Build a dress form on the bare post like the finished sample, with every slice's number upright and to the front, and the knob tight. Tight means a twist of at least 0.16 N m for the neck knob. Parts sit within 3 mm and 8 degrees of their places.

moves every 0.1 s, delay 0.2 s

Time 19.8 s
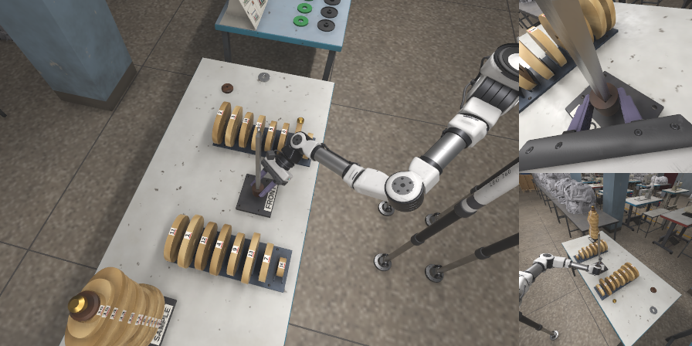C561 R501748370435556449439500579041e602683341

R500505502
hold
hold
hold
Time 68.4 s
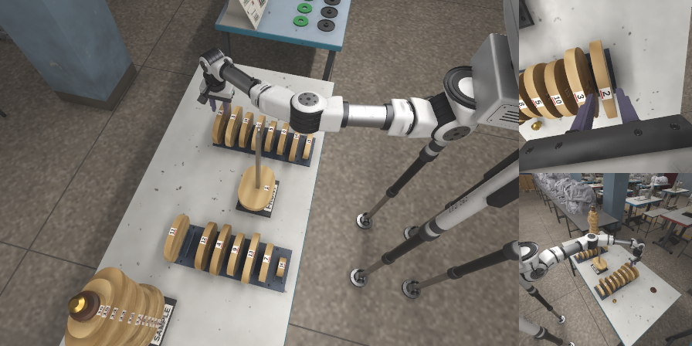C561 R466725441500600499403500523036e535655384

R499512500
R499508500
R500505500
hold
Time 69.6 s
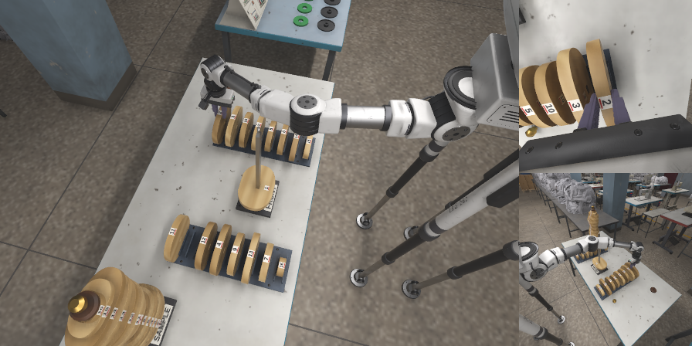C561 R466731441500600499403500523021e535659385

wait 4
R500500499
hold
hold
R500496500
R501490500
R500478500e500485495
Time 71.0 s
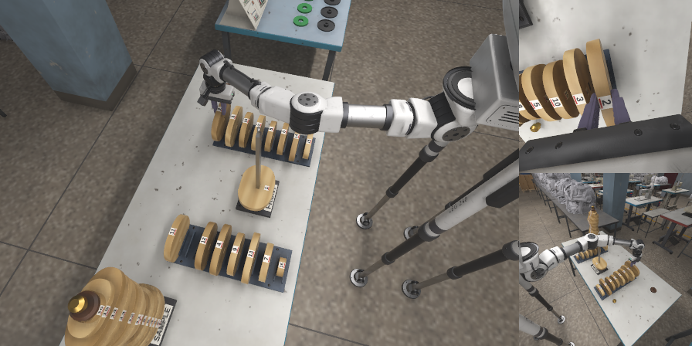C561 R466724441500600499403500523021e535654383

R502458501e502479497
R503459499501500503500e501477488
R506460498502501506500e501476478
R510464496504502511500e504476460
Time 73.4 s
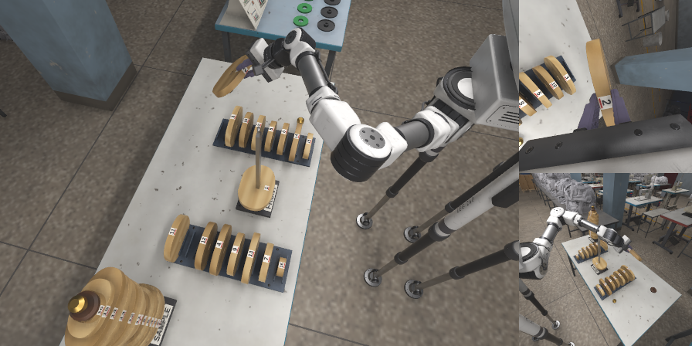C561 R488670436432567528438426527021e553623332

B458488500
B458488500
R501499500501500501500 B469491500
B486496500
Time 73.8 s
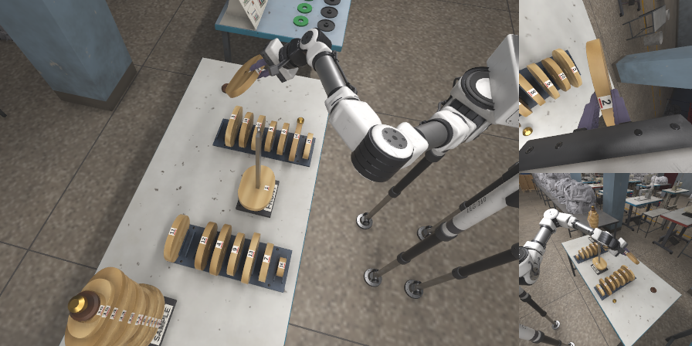C561 R501670436432567528438426527021e564623332

hold
hold
hold
hold
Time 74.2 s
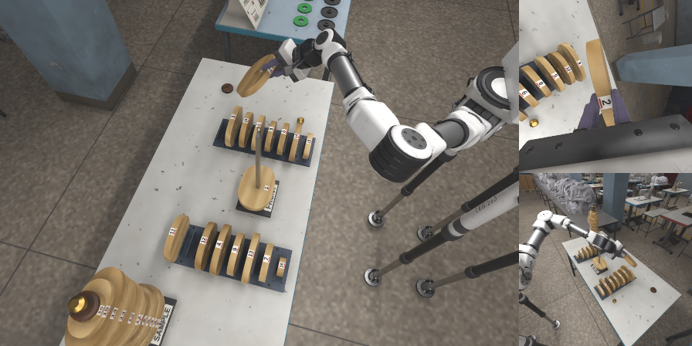C561 R507671437432567529438426526021e573623333

hold
hold
R501498497501500502500
R502495493502501503500
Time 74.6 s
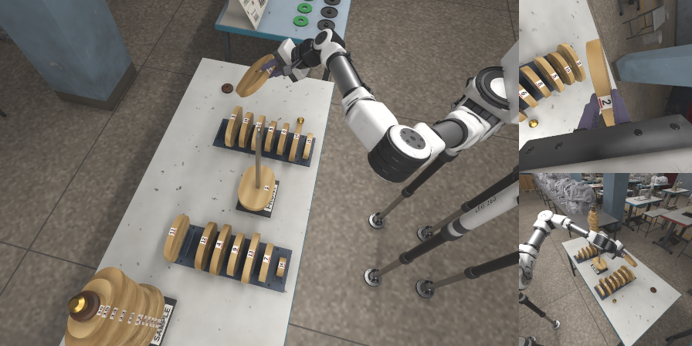C561 R507670437432567529438426526021e572623332

R504490486503501506500
R505486479505502509500
R507482472507503513500
R508479466508503515500
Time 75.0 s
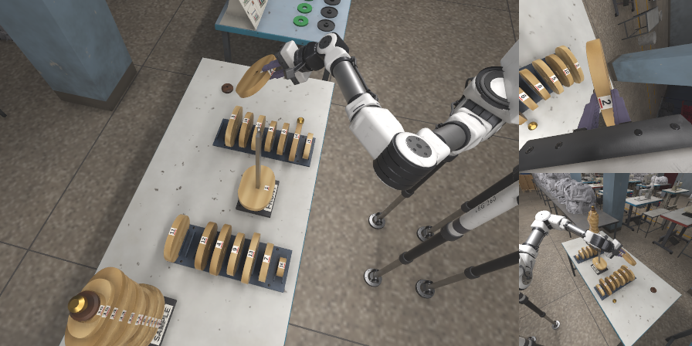C561 R508668433428562531443422525021e575624329

R510477463509503516500
R510475463509503516500e543525457
R510475464509504516500
R510475464509503516500
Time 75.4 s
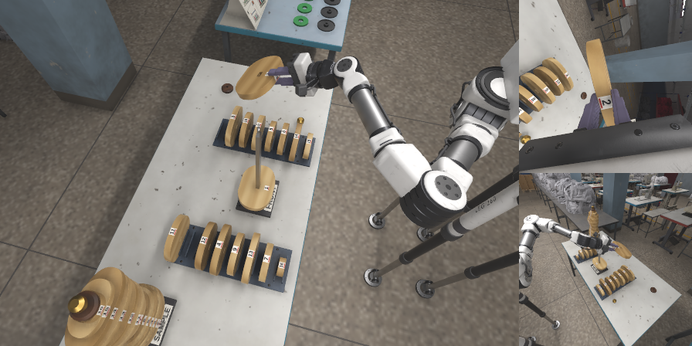C561 R511661421420545540459411519021e588631312

R510476462509502516500
R510477460508501516500
R506482460506499514500
R501488460505497511500
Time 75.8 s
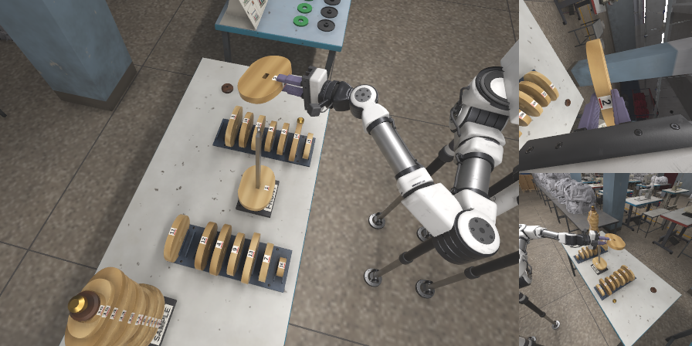C561 R516650405414519548483402508021e607645298

R496496462504494507500
R494501463503491505500
R493505465501489503500
R492506466501489502500
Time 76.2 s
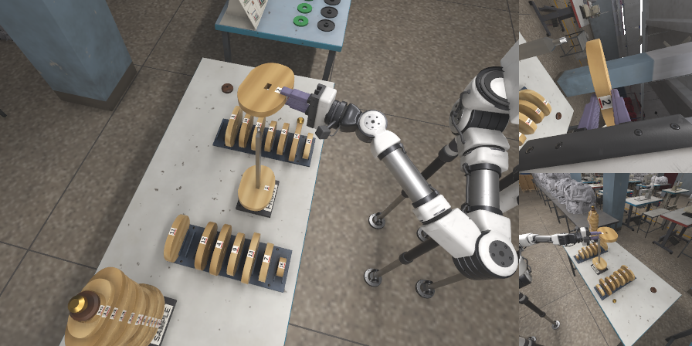C561 R517646389410504543496400501021e623658292

R491506467501489502500
R490505469501489502500
R493504476500492501500
R496503484500495501500
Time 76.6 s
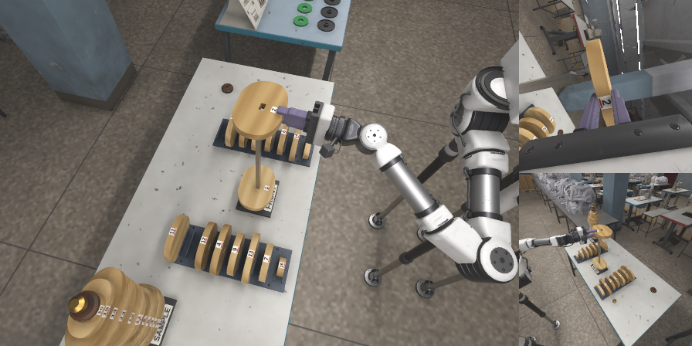C561 R514648377405501531499400500021e629667292

R498501492
R499500497
hold
hold
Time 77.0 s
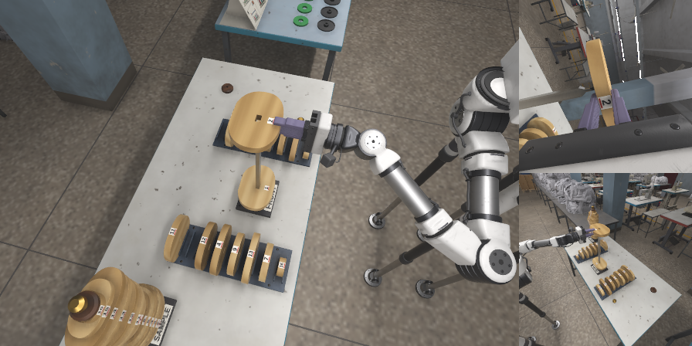C561 R512649369403500523500400500021e631671293

hold
hold
R500499501
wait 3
Re501490498
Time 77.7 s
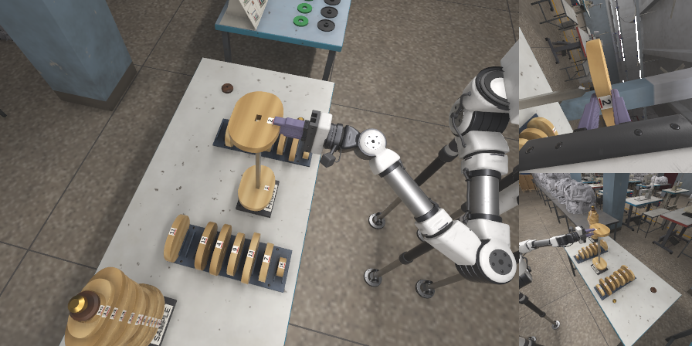C561 R512649369403500523500400500021e631671293

Re501474496
Re502464495
R500499500e502463496
Re502460497
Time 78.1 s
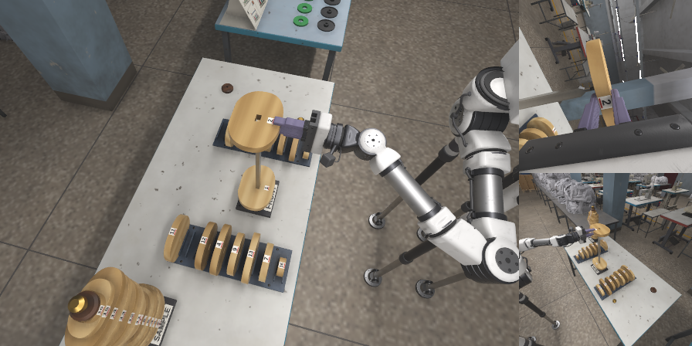C561 R512649369403500523500400500021e632666292

Re500461500
Re500463501
R500500500e500466502
R501503498e501482502
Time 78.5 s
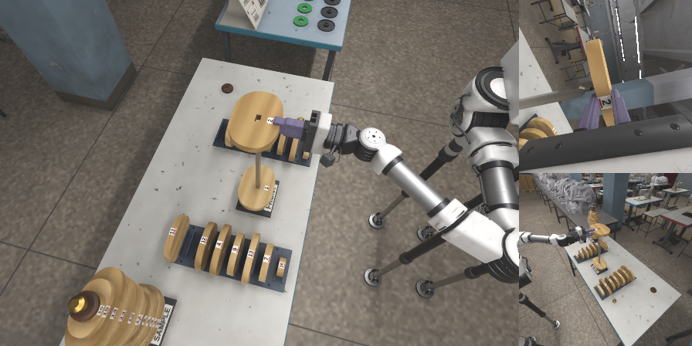C561 R512649369403500523500400500021e633650290

R501507497500499500500
R501510497
R501513498
R500514499
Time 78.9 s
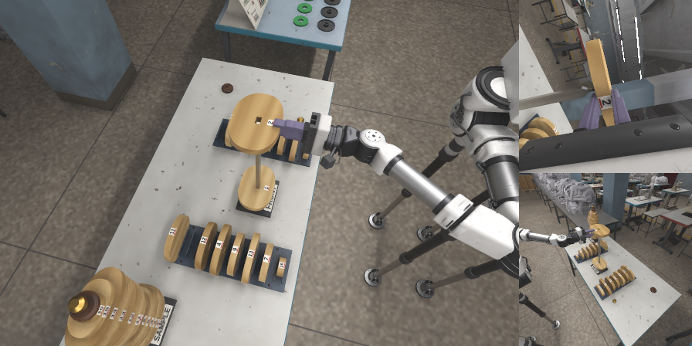C561 R512651369402500522500400500021e633642291

R500513499
R500514500
R500514500
R500515500
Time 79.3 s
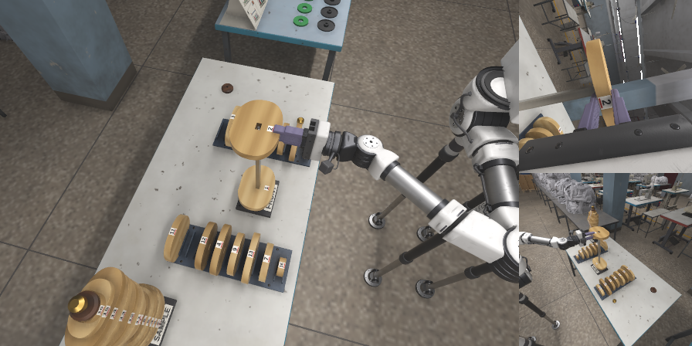C561 R513657368402500522500400500021e633647290

R501517499
R501524499
R501532499
R500540499e504538504
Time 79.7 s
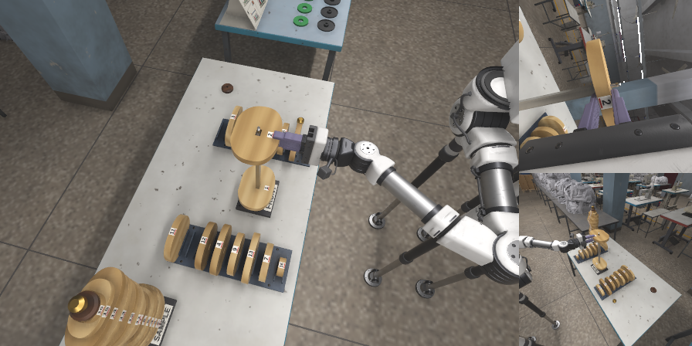C561 R513663368403500522500400500021e633654290

R499544500
R500546500
R501546500
R501546500
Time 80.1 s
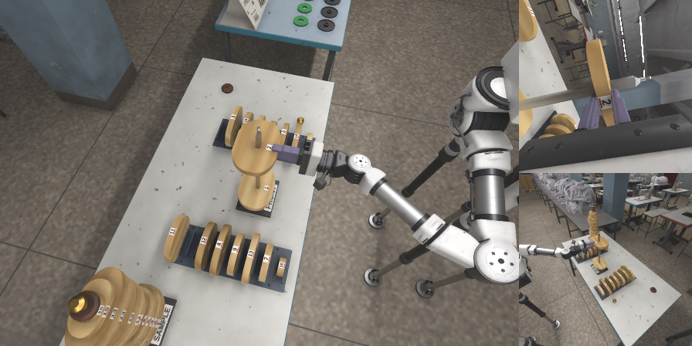C561 R513680368403500522500400500021e635669292

R500546501
R499546500
R499545500e513539519
R499545500e514537521
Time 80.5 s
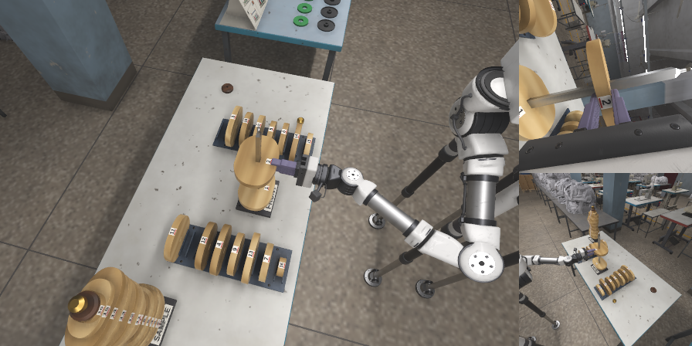C561 R513699368402500522500400500021e639687297

R499545500
R500544500
R501541500e515532525
R501533500e507519516
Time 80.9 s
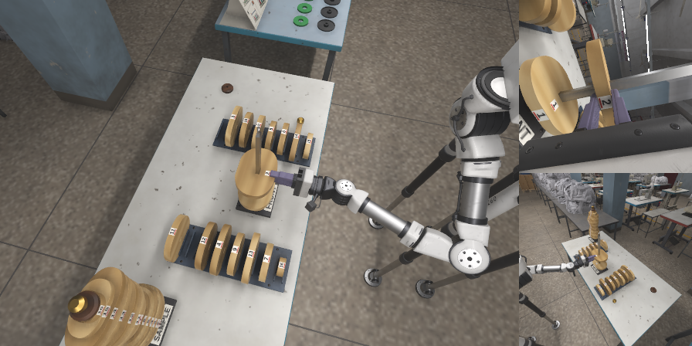C561 R513717368402500522500400500021e645703306

R501524500e501508507
R500516500e498503502
R500510500e498501500
R500505500
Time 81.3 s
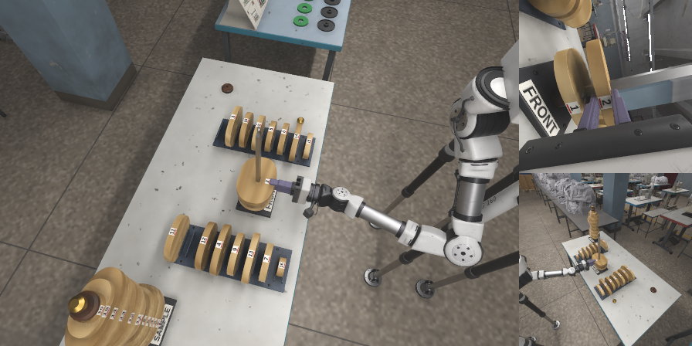C561 R513728368402500522500400500021e649712313

hold
hold
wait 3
R500498499
hold
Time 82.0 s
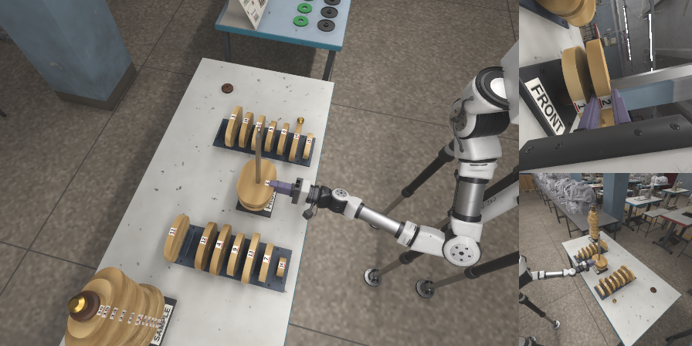C561 R513732368402500522500400500021e648712313

hold
R500499500
hold
hold
R500499500500500500515
R500499500500500500506
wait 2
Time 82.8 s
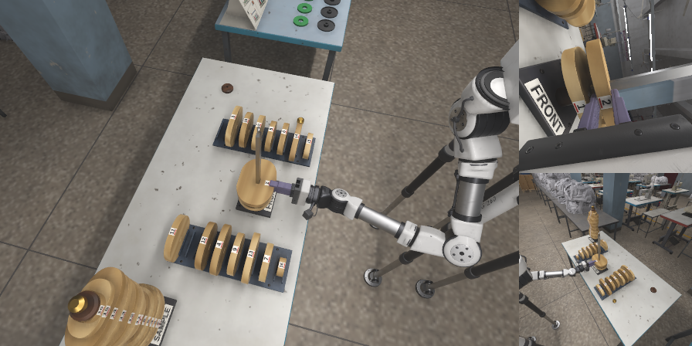C561 R513731368403501522499400500021e648712313

hold
hold
hold
hold
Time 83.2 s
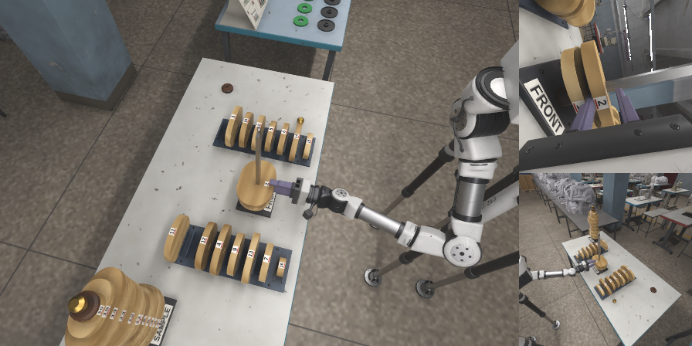C561 R513731368403501522499400500036e648711313

R500497500
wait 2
R503497499
R507497498
R511497497e510497498
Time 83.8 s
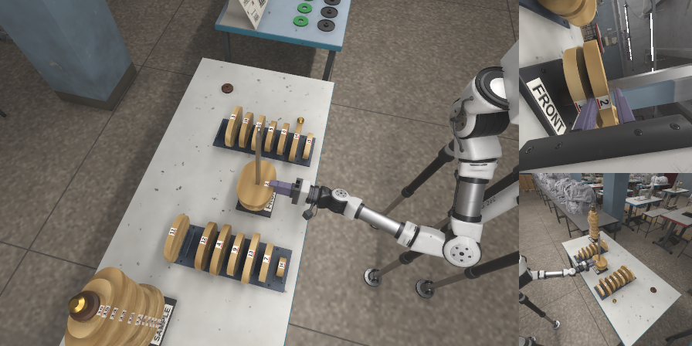C561 R513732368403501522499400500029e648711312

R513497496e510493495
R513497496e507490492
R513496497500500501507e506488491
R515496499500500500500e507488491
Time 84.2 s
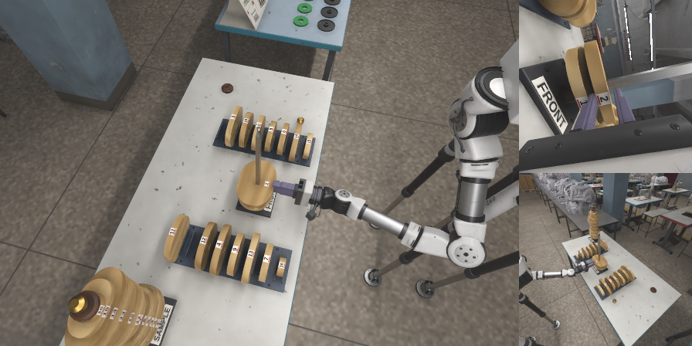C561 R515732368403501522499400500029e650710311

R514497504500501498500e504488492
R510497514498502494500
R509494524497503491500
R511491536495504487500
